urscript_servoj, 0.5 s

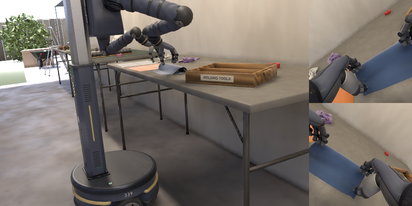R joints 65 41 -110 137 8 -88 110, 378 -97 877, 10 10 -99, 99 -2 10, 47, tips 15 16 124, 21 78 125, 4 78 125, -12 78 121, -28 80 110. L joints 13 32 -52 133 -4 -87 61, 395 84 876, 9 -10 -99, -100 2 -10, 47, tips 15 -16 124, 21 -78 125, 4 -78 125, -12 -79 122, -28 -81 110. Torso joints 737. Base. Camera -418 -1678 1086, 39 89 -25, 91 -42 -8
servoj([1.1346, 0.7217, -1.9181, 2.3841, 0.1310, -1.5300, 1.9142]) # right
rq_move(131) # right
set_thumb([0.015, 0.016, 0.124]) # right
set_index([0.021, 0.078, 0.125]) # right
set_middle([0.004, 0.078, 0.125]) # right
set_ring([-0.012, 0.078, 0.121]) # right
set_little([-0.028, 0.080, 0.110]) # right
servoj([0.2236, 0.5572, -0.9147, 2.3285, -0.0655, -1.5137, 1.0601]) # left
rq_move(129) # left
set_thumb([0.015, -0.016, 0.124]) # left
set_index([0.021, -0.078, 0.125]) # left
set_middle([0.004, -0.078, 0.125]) # left
set_ring([-0.012, -0.079, 0.122]) # left
set_little([-0.028, -0.081, 0.110]) # left
set_torso([0.737])
set_base([0.000, 0.000, 0.0000])

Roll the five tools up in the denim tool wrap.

servoj([1.1484, 0.7297, -1.9013, 2.3831, 0.1595, -1.5106, 1.9014]) # right
rq_move(120) # right
set_thumb([0.015, 0.014, 0.124]) # right
set_index([0.021, 0.080, 0.125]) # right
set_middle([0.004, 0.080, 0.125]) # right
set_ring([-0.012, 0.080, 0.121]) # right
set_little([-0.028, 0.082, 0.110]) # right
servoj([0.2410, 0.5489, -0.9007, 2.3270, -0.0296, -1.5258, 1.0487]) # left
rq_move(123) # left
set_thumb([0.015, -0.014, 0.124]) # left
set_index([0.021, -0.080, 0.125]) # left
set_middle([0.004, -0.080, 0.125]) # left
set_ring([-0.012, -0.081, 0.122]) # left
set_little([-0.028, -0.082, 0.110]) # left
set_base([0.000, 0.000, -0.0001])
